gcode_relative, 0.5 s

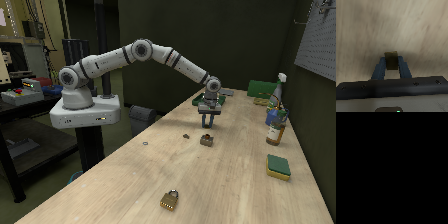R 352 655 12, 0 0 -100, -34 -94 0, 27. Camera 1048 187 409, -88 30 -38, 31 95 5

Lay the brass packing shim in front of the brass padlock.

G91 G1 X3.6 Y-6.7 Z24.8 A0.0 B0.0 C0.0 S19.8
